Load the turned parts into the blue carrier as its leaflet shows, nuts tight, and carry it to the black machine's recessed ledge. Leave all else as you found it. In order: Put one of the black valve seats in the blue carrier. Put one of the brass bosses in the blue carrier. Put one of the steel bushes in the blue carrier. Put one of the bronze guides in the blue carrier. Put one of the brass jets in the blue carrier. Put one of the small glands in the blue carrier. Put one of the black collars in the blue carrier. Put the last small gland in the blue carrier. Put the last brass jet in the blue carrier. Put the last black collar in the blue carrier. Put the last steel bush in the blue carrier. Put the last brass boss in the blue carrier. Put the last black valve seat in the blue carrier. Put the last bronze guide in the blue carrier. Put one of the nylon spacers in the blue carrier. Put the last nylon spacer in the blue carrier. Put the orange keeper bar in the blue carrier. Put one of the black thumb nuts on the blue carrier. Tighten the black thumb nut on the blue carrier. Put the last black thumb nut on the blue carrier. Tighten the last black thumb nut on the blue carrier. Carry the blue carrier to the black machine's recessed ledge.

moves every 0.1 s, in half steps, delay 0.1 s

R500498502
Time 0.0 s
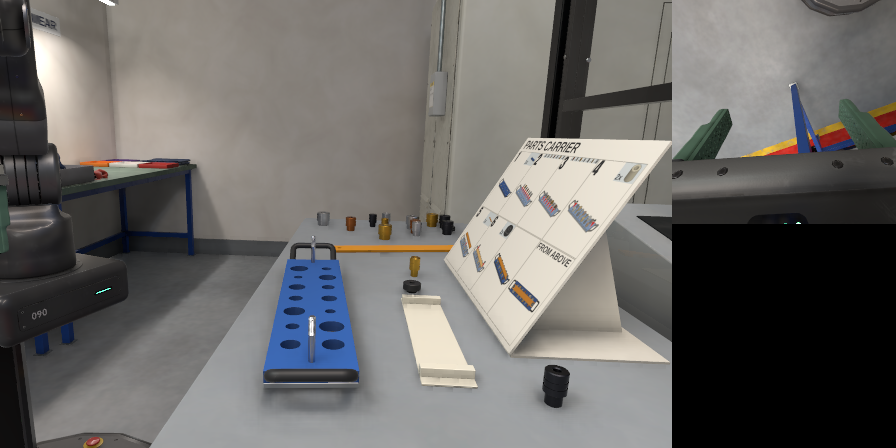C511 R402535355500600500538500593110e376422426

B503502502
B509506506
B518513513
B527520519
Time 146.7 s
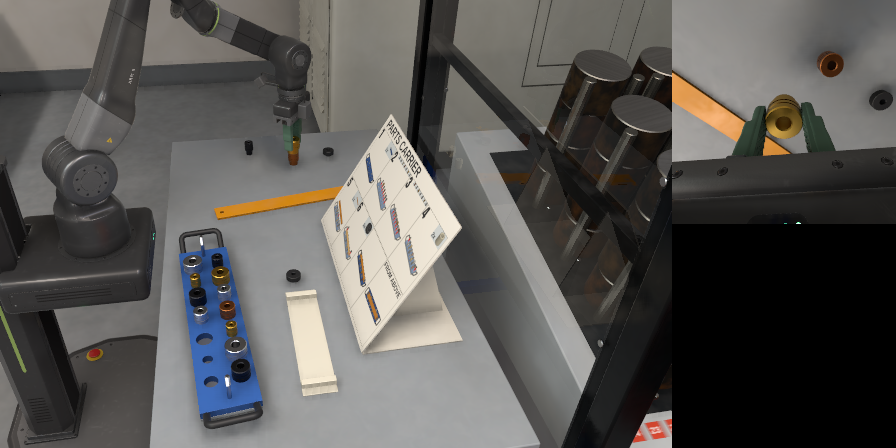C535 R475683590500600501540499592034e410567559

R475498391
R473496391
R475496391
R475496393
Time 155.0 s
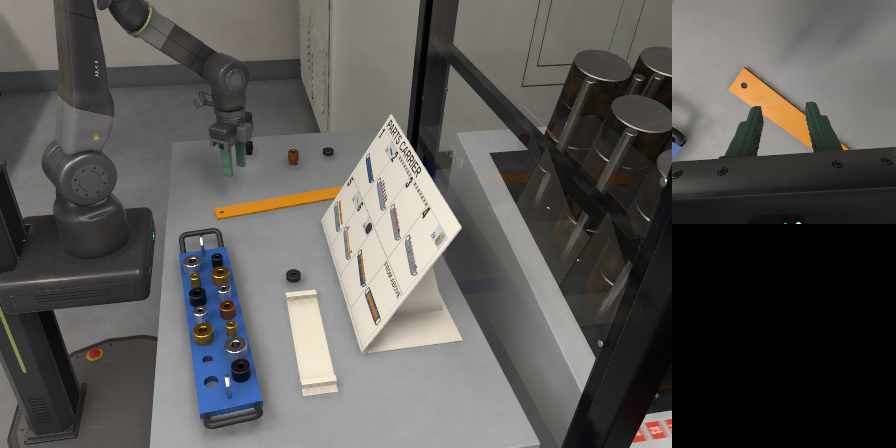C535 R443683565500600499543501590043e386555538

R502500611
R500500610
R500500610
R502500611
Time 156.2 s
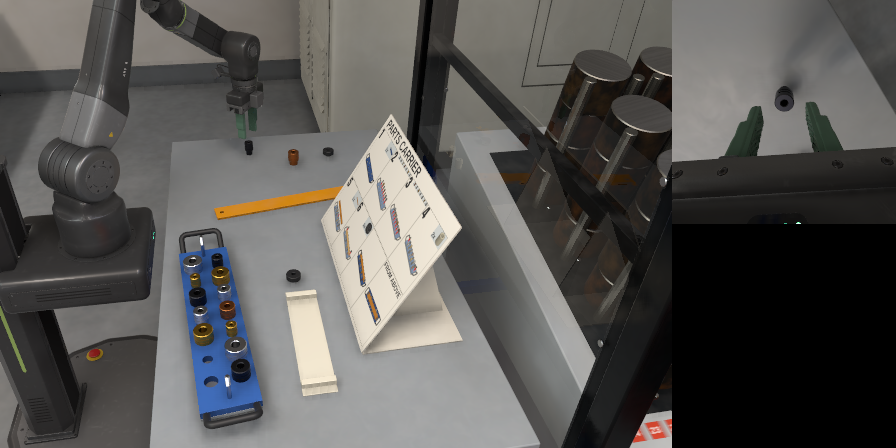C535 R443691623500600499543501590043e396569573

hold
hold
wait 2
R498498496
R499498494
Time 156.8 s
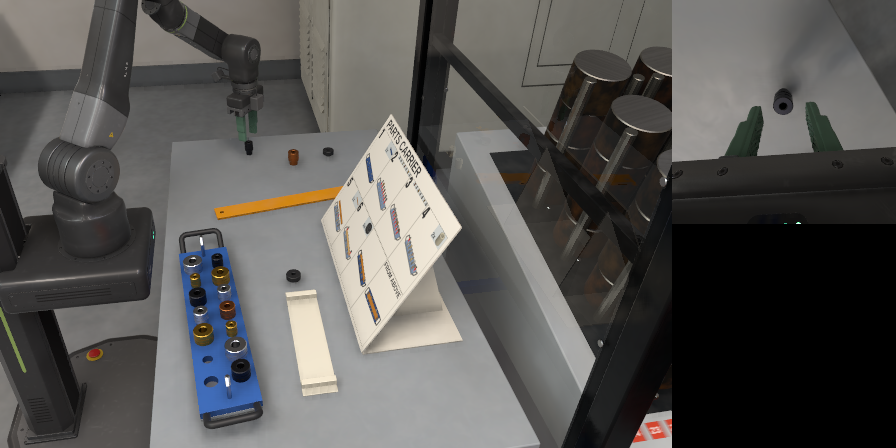C535 R443692623500600500543500590043e397569574

hold
hold
hold
R498520498
R500542498
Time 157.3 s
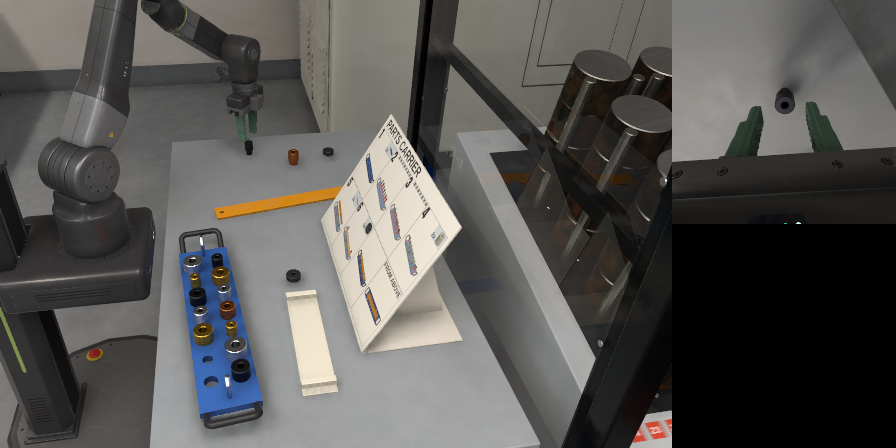C535 R443692622500600500543500590043e397569573

R500546500
R500534498
R498518498
hold
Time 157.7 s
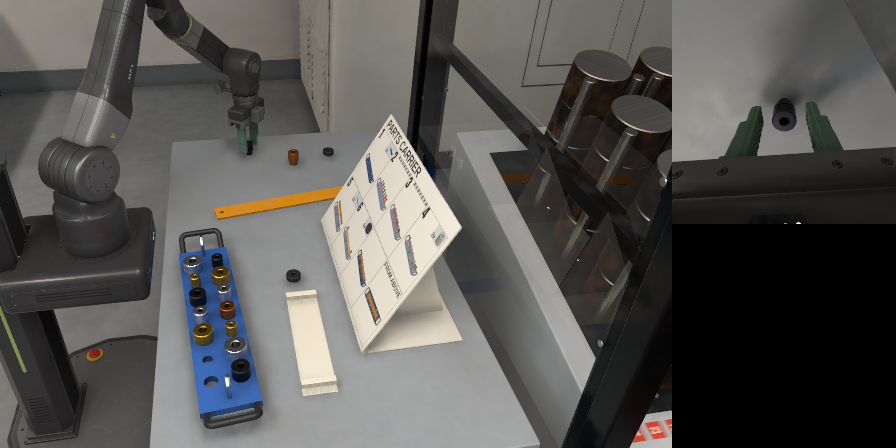C535 R443700623500600499543501591043e400573578

hold
hold
R500498498502500500460
R500498498502500500460
R498498498500500500460
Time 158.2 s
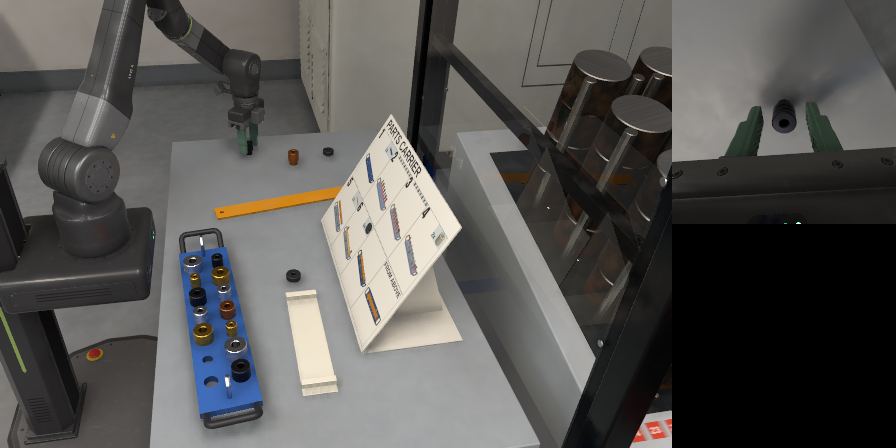C535 R443701623500600500543500591043e400573579

R498498498500500500470
hold
hold
R498484498
R498460498
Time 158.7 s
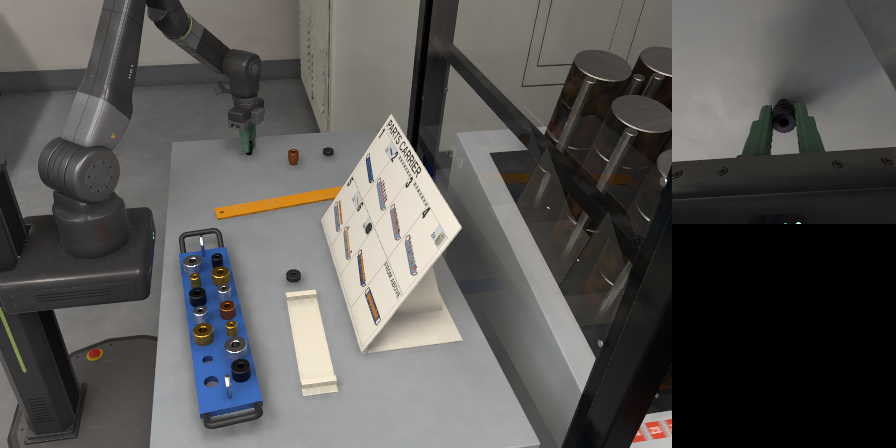C535 R443701622500600500543500590022e400573578

R499434486
R501416466
R499426438
R500454410
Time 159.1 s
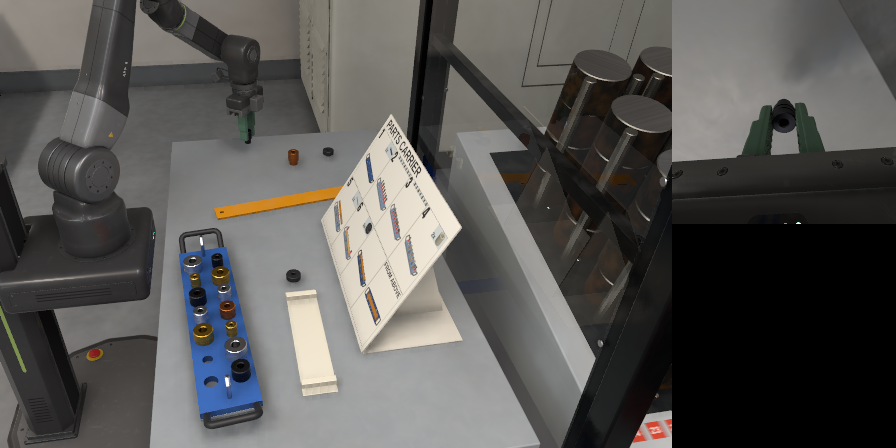C535 R443689619500600501543500590022e396567570

R501480394
R502494390
R502498388
R502498386
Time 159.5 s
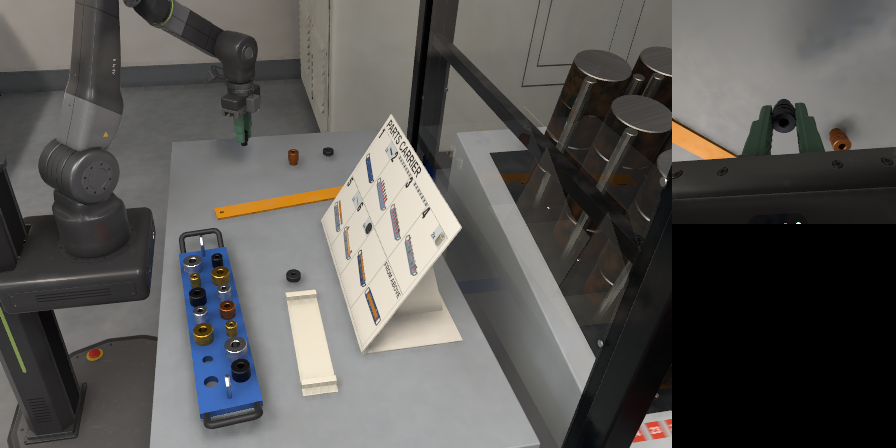C535 R444683598500600501543499590022e392560555

R502498388
R500500388
R502500388
R502498388
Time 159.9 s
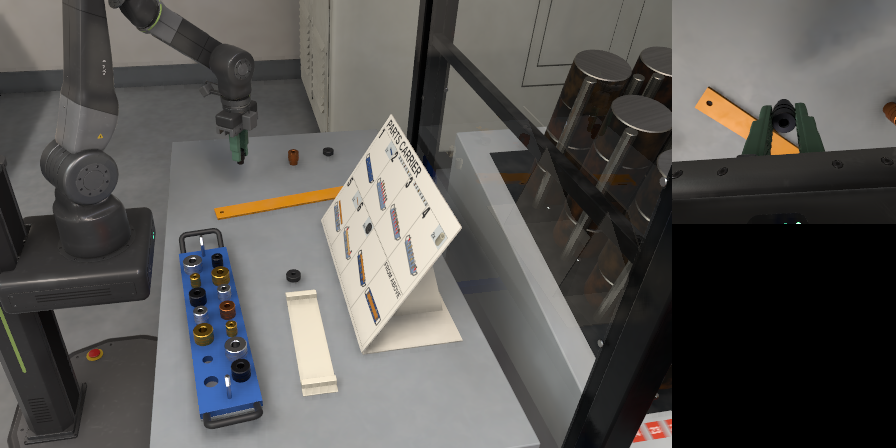C535 R444683574500600501543499590022e389557543

R502498388
R502500388
R502500388
R502500388498498500500
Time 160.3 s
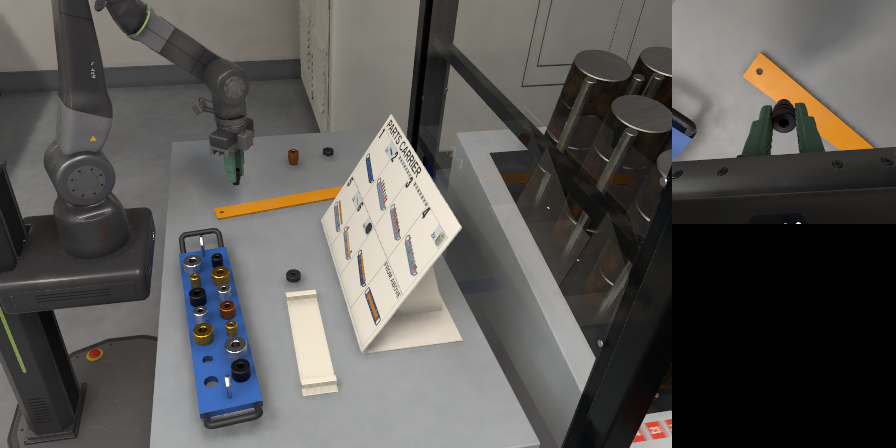C535 R445683550500600501543499590022e386555533

R502498388
R504498388
R502500388
R502500388
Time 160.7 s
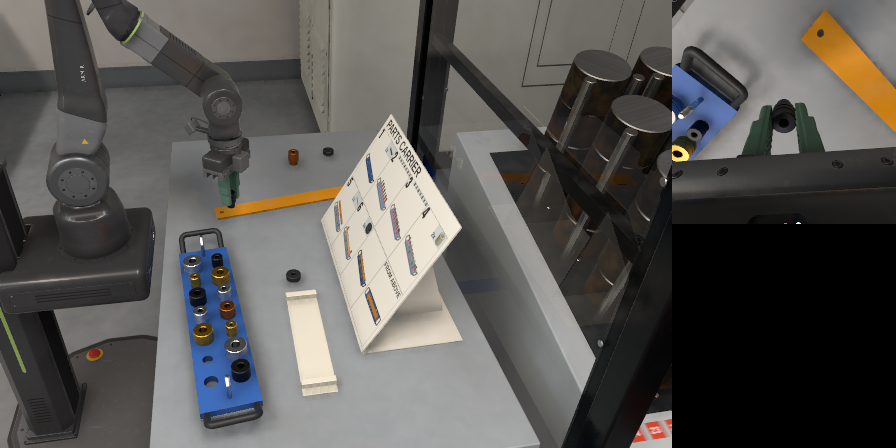C535 R445683526500600501542499591022e384554527

R502500388
R504500388
R504498388
R504498388
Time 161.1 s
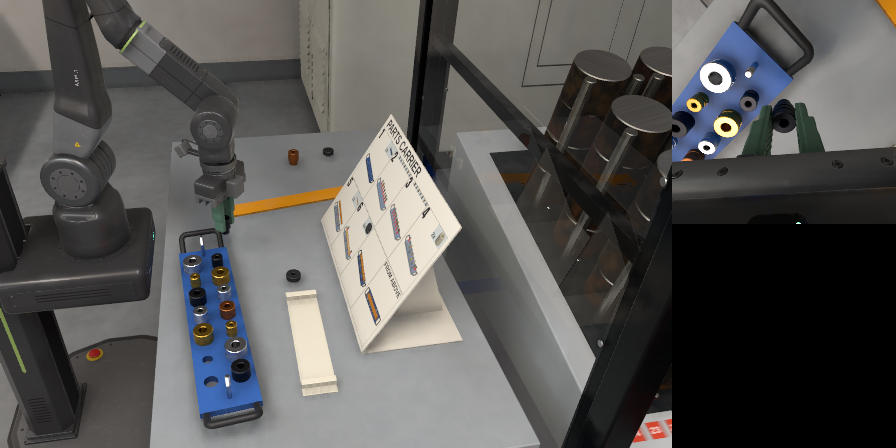C535 R445683502500600501542499591022e388555522

R504500388
R504500388
R502500388
R502498388
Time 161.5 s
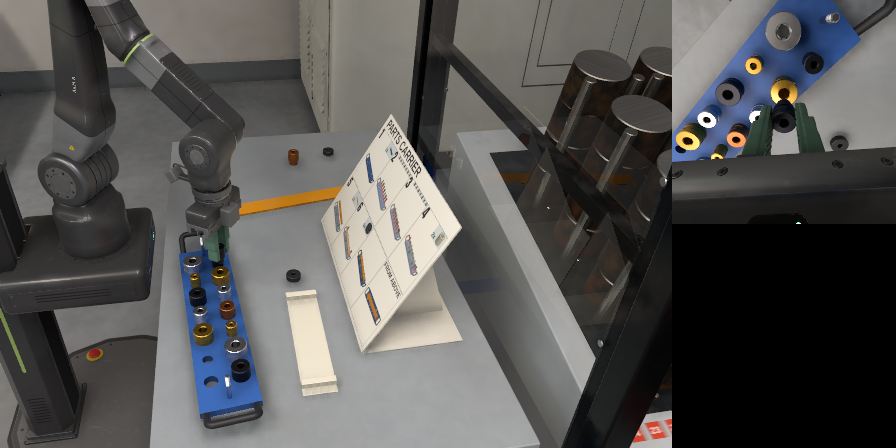C535 R446683479500600501542499591022e394556514

R504498388
R504500388
R504502388
R502502388
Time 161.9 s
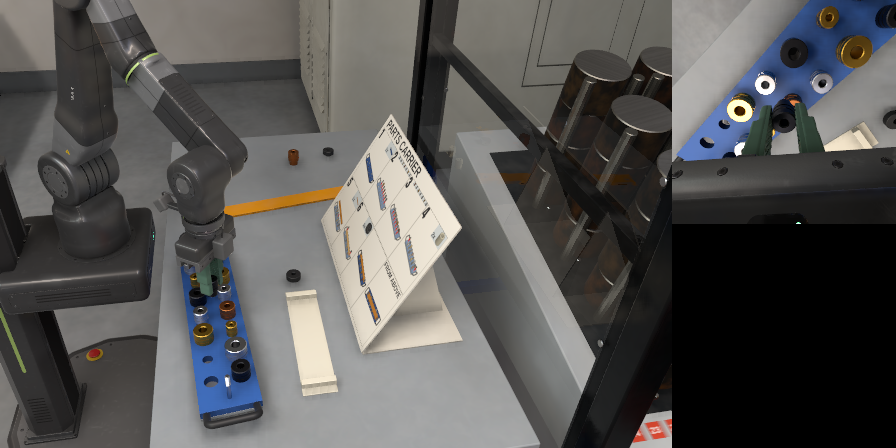C535 R446683455500600501542499591022e401560503

R503514400498498500500
R501536422
R501548448
R500546476
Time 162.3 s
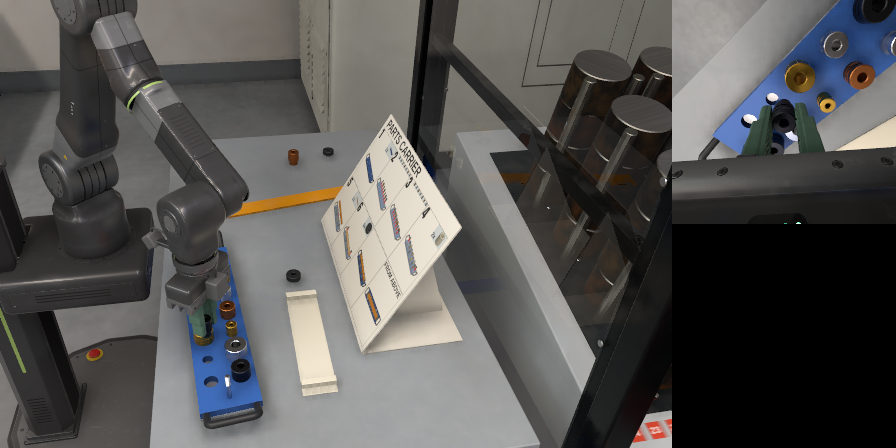C535 R447687433500600501541499591022e408566490

R501532494
R500514500
hold
hold
